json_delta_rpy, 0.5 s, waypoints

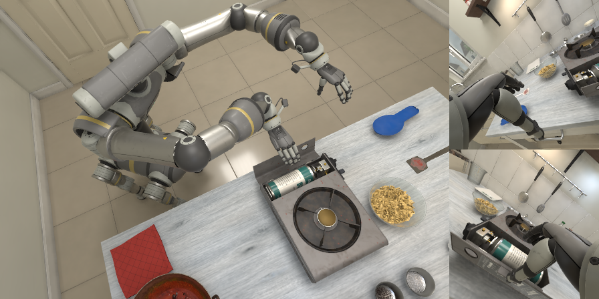R 780 9 139, 32 -13 -94, 67 -66 32, 72, tips 13 -3 104, 18 81 105, 3 81 105, -10 82 102, -24 82 89. L 863 231 202, 27 -20 -94, -87 37 -33, 81, tips 13 11 103, 18 -88 105, 3 -89 106, -11 -90 102, -24 -88 86. Camera 794 -409 957, -26 39 -88, 93 35 -11

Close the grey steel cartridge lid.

{"right": {"position": {"x": 22.9, "y": -21.3, "z": -19.8}, "grip": 1.00, "thumb": {"thumb_x": 0.0, "thumb_y": -7.1, "thumb_z": -1.1}, "index": {"index_x": 0.0, "index_y": 7.2, "index_z": -1.0}, "middle": {"middle_x": 0.0, "middle_y": 7.7, "middle_z": 0.0}, "ring": {"ring_x": -0.1, "ring_y": 8.3, "ring_z": 0.1}, "little": {"little_x": 0.0, "little_y": 5.6, "little_z": -3.0}}, "left": {"position": {"x": 0.4, "y": 0.0, "z": -0.5}, "thumb": {"thumb_x": 0.0, "thumb_y": -0.4, "thumb_z": 0.1}, "index": {"index_x": 0.2, "index_y": -1.1, "index_z": -0.5}, "middle": {"middle_x": 0.0, "middle_y": -0.2, "middle_z": 0.0}, "ring": {"ring_x": 0.0, "ring_y": -0.1, "ring_z": 0.0}}}
